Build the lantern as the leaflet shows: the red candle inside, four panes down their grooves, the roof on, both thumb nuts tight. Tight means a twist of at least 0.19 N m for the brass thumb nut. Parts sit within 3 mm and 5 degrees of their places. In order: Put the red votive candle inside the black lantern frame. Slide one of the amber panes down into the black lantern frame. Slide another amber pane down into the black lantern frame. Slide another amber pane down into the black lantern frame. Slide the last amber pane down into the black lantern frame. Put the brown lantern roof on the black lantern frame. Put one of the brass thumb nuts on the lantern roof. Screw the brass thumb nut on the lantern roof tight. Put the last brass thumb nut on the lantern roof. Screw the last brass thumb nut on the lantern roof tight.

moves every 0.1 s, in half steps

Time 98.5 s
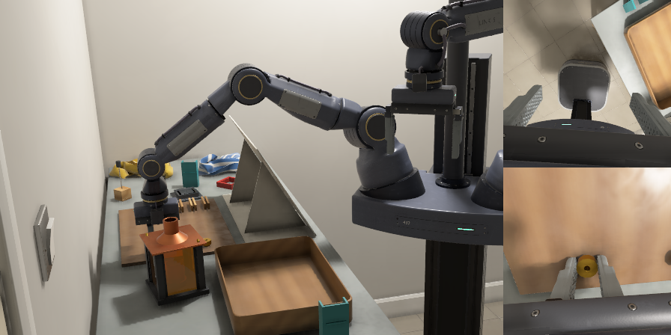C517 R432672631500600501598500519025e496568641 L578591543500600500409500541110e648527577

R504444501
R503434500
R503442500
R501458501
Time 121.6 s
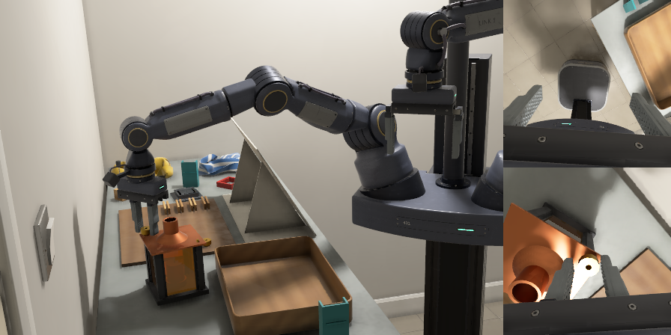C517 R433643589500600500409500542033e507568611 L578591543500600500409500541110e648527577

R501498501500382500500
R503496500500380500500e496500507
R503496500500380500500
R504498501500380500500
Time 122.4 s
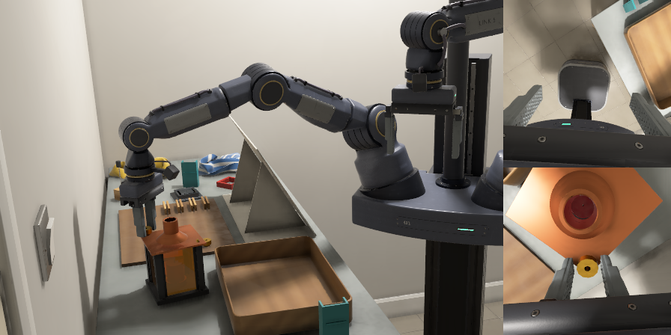C517 R433643589500600500472500404033e505567616 L578591543500600500409500541110e648527577

R504498501500380500500
R504496501500380500500
R503498503501380501500
R501498501501388501500
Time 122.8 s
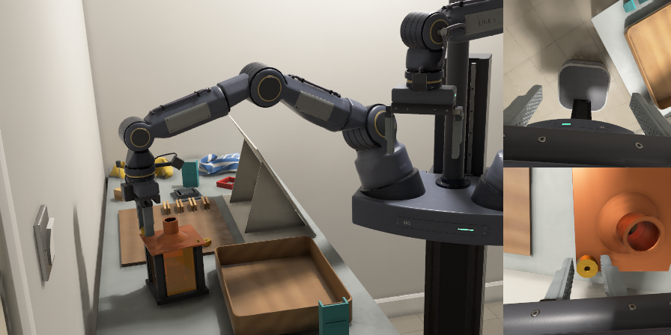C517 R433643589499600500554501416033e503566619 L578591543500600500409500541110e648527577

R503498500500398500500
R503496500500400500500
R503498503500392500500
R504498501501382501500
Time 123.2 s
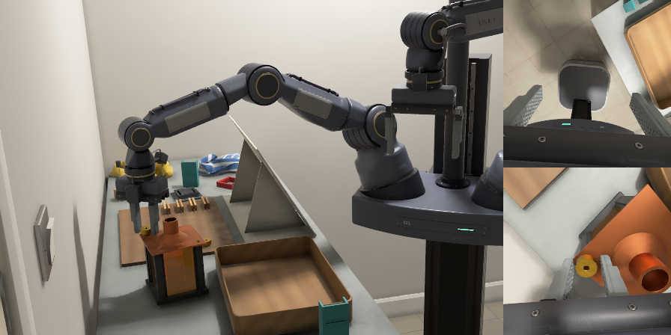C517 R433643589500600500597500476033e502566622 L578591543500600500409500541110e648527577

R504498501501380501500
R503498500500380500500
R503498500501380499500
R501498501500378500500
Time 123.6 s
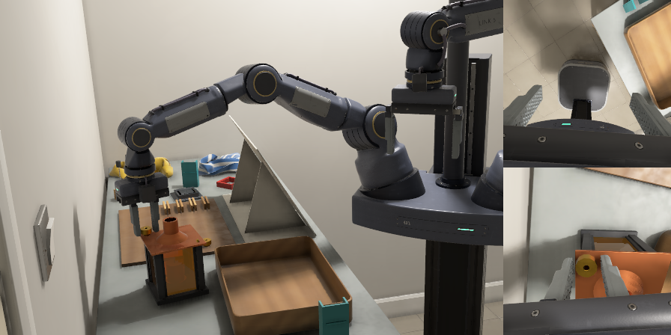C517 R433643589500600500582500558033e501567624 L578591543500600500409500541110e648527577

R504498501500378500500
R504498501500380500500
R504498501501380501500
R503498500500406500493
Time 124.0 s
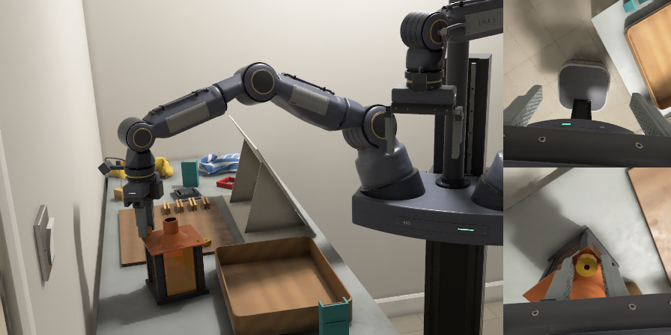C517 R433643589499600500511500599033e500567627 L578591543500600500409500541110e648527577

R501496501500452500500
R501498501500486500500
R504498501500498500493
R504498501
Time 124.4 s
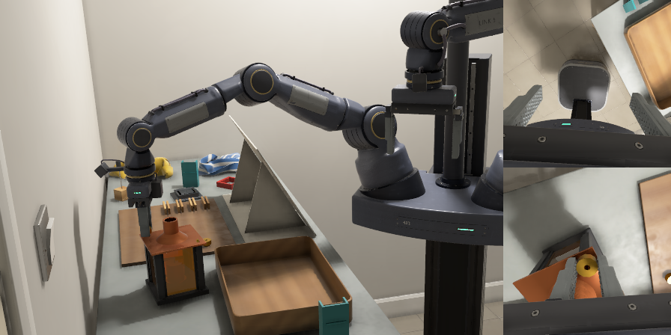C517 R433643589500600500498500600025e499568628 L578591543500600500409500541110e648527577

R504498501500502500493
R504498501500524500500e504500490
R504498501499568501500
R504498501499604501500
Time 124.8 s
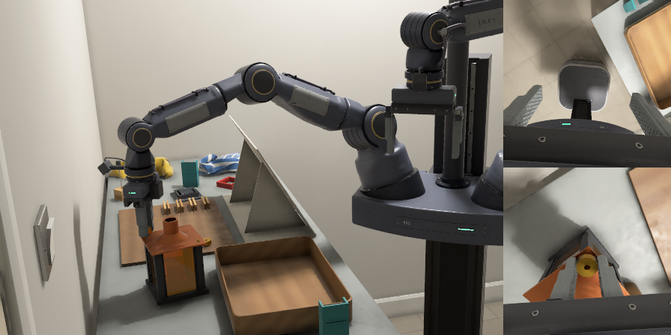C517 R433643589499600500529501596025e500567626 L578591543500600500409500541110e648527577

R504496501500618500500
R504496501500622500500
R504496501500622500500
R504496501500620500500
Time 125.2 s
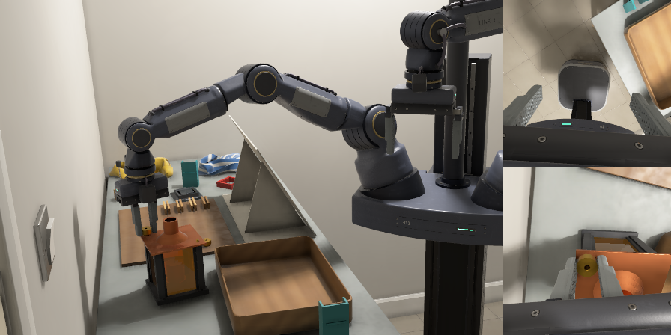C517 R433643589499600500587501550025e501566624 L578591543500600500409500541110e648527577

R504496501500620500500
R506496503499620501500
R506496503499620501500
R506496503500614500500
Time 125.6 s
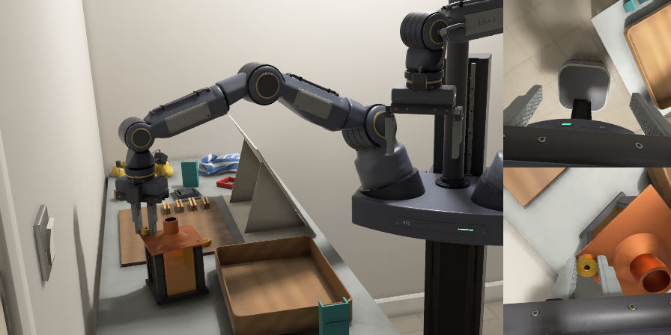C517 R433643589499600500590501457025e503566621 L578591543500600500409500541110e648527578

R506496503500604500500
R506496500500600500500
R506496500500608500500
R506496500500616500500
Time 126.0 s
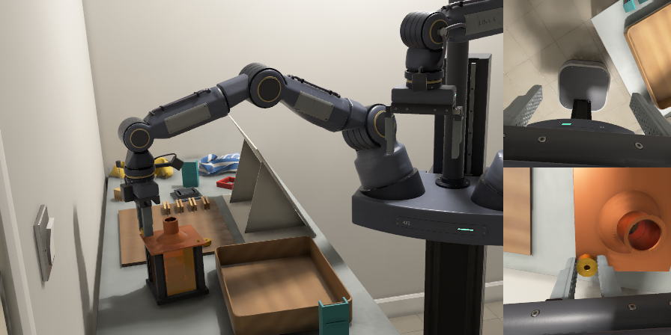C517 R432644589499600501535501407025e503566619 L578591543500600500409500541110e648527578

R506496500499618501500
R506496500499620501500
R506496500499620499500
R506496500499622499500
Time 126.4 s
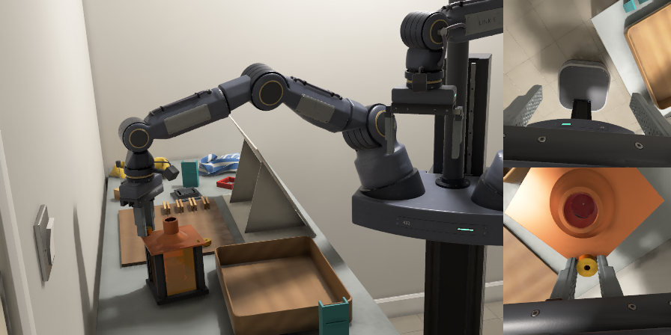C517 R432644589500600500453500412025e504567616 L578591543500600500409500541110e648527577

R506496500499618501500
R504496499499622501500
R504496499499620501500
R504496499497618500500e506510480
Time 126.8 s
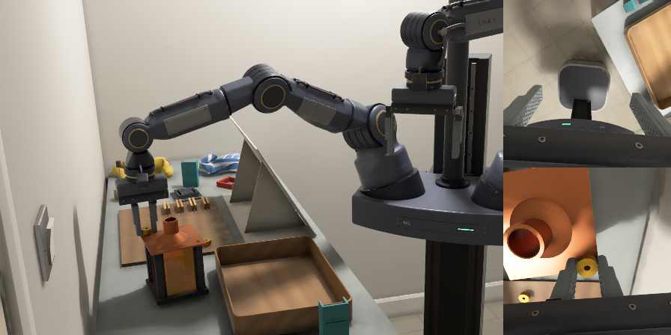C517 R433644589500600500403500478025e506567613 L578591543500600500409500541110e648527577

R504494499499620501500
R504494499500622500500
R504494499500622500500
R504494499499592501500
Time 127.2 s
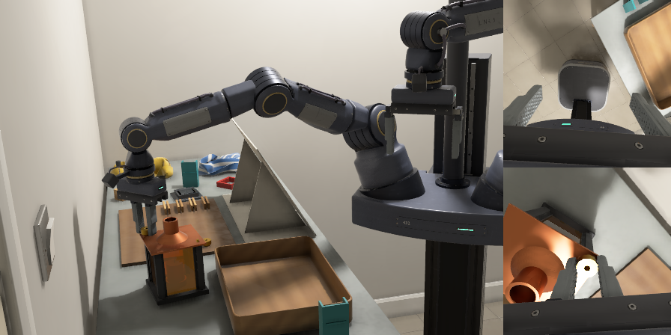C517 R433644589500600500419500559025e507569610 L578591543500600500409500541110e648527577

R504494499499546501500
hold
R504494499500502500500
hold
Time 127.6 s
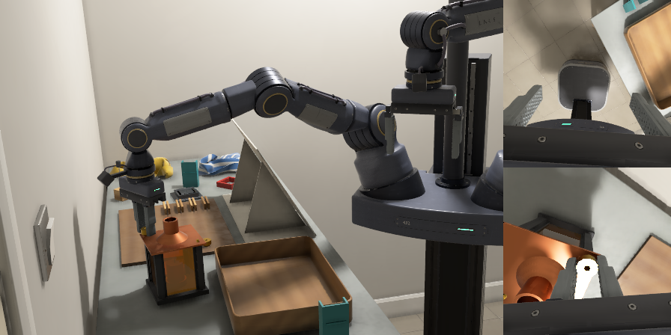C517 R433644589500600500427500569024e507569609 L578591543500600500409500541110e648527577

hold
R504494499499498501514
R504494499499498501509
R504494499500498500500
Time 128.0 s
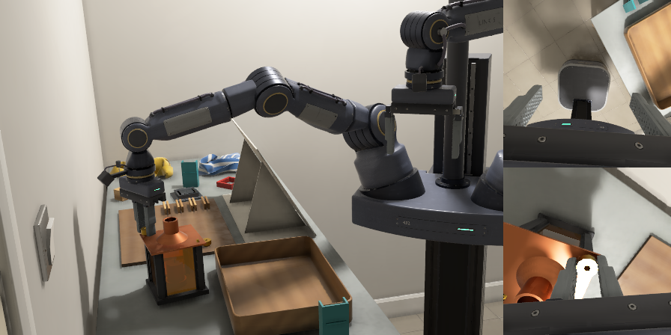C517 R433644589500600500427500569024e507569609 L578591543500600500409500541110e648527577

hold
hold
R503498503
R503500503500474500500
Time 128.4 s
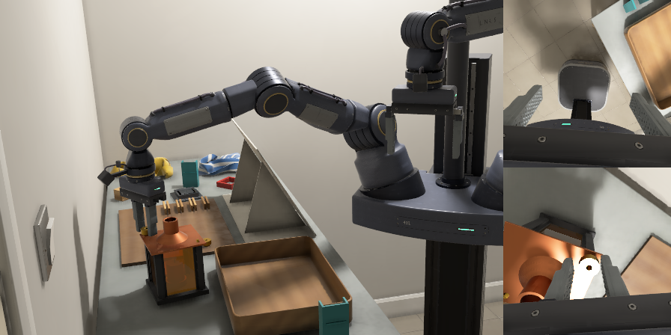C517 R433643589500600500426500567033e507569609 L578591543500600500409500541110e648527577

R503500503500430500500
R503498503500396500500
R503496503500382500500
R501496501500378500500
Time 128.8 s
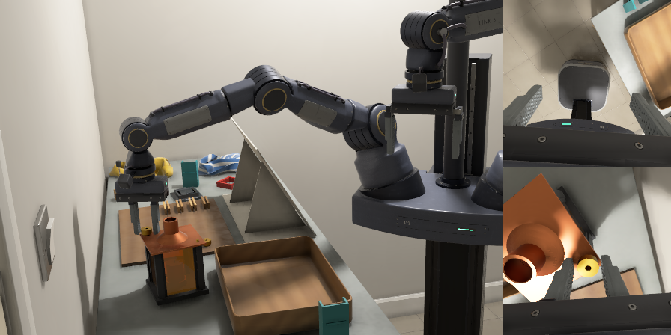C517 R433643589500600500400500500033e506568612 L578591543500600500409500541110e648527577

R503496500500378500500
R503498500500376500500
R504498501500378500500
R503498503500378500500
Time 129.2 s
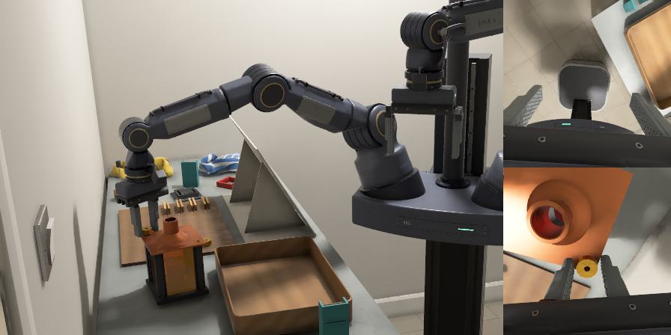C517 R433643589500600500436500423033e505567615 L578591543500600500409500541110e648527577

R504498501500378500500
R503498500500378500500
R503498500500378500500
R503498503500380500500
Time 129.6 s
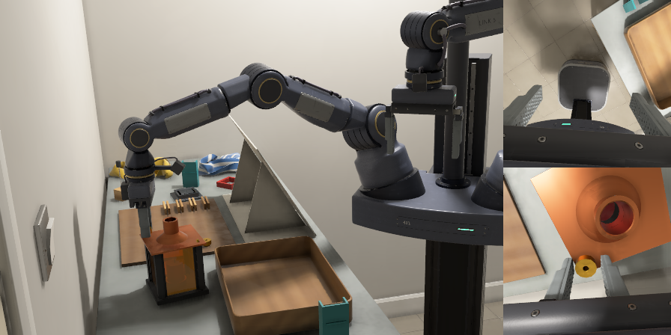C517 R433644589500600500517500401033e504567618 L578591543500600500409500541110e648527577

R503498503500378500500
R503496500501382501500
R503496500501394501500
R504498501500396500500
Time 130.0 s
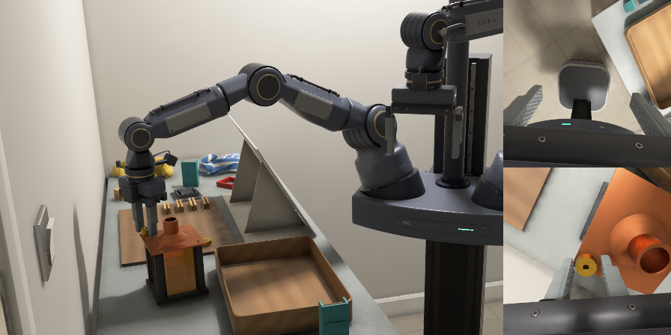C517 R433643589499600500583501444033e503566620 L578591543500600500409500541110e648527577

R503498503500392500500
R501498501500384500500
R503498500501380501500e494504506
R504498501501376501500
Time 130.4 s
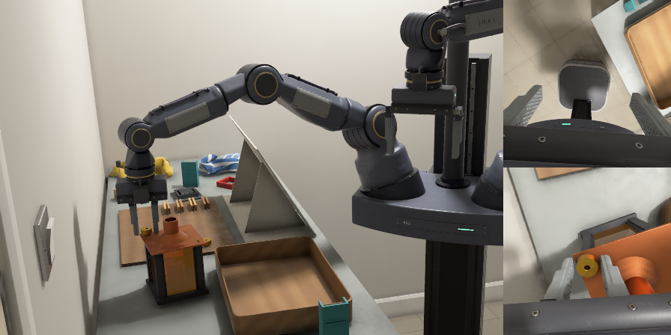C517 R433644589499600500597501524033e501566623 L578591543500600500409500541110e648527577

R504498501500378500500
R503498503501406499493
R501498501500452500500
hold
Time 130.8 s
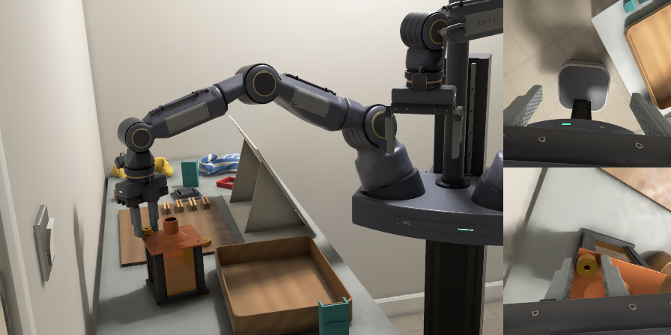C517 R433644589499600500571500571033e501567625 L578591543500600500409500541110e648527577

R504496501500500500504
R504498501500500500504
R503498500500500500493
hold
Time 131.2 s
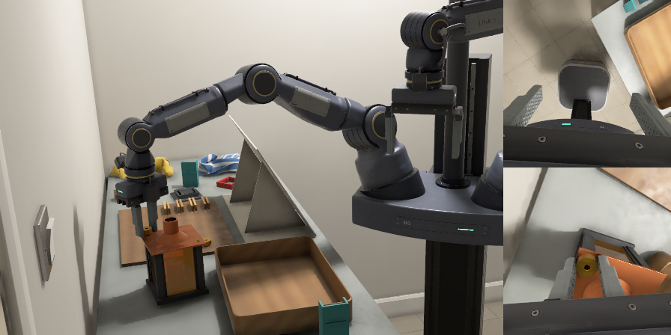C517 R433644589500600500571500571026e501567625 L578591543500600500409500541110e648527577

hold
hold
hold
R503498500499524501493
R503498500499568501504
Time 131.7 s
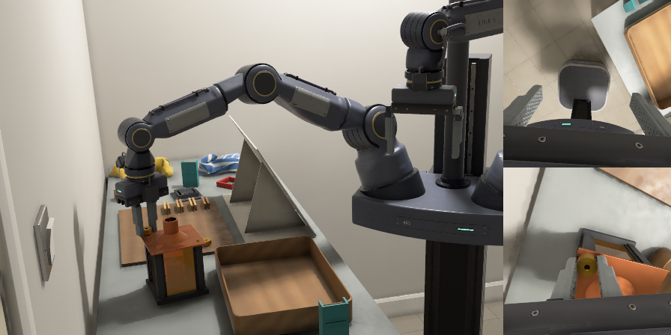C517 R433644589499600500579501562024e501567625 L578591543500600500409500541110e648527577

R504498501500604500500
R504496501500618500500
R504496501500620500500
R504496501500622500500
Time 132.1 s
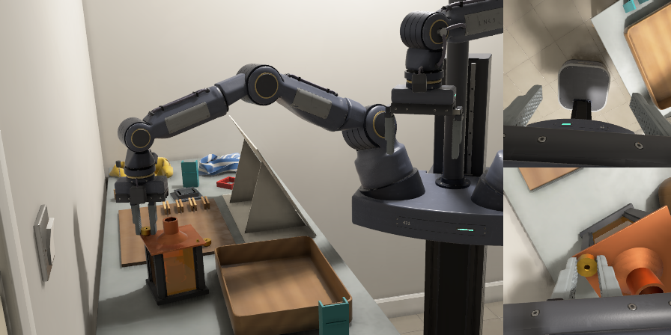C517 R433644589500600500599501483024e502566622 L578591543500600500409500541110e648527577

R504496501500614500500
R504496501500604500500
R504496501500602500500
R506496500499608501500
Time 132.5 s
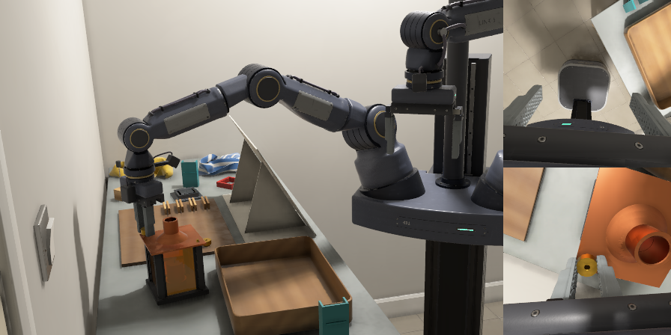C517 R432644589500600500559500419024e503567620 L578591543500600500409500541110e648527577

R506496500499614501500
R506496500500618500500
R506496500500620500500
R506496500500622500500e507508479
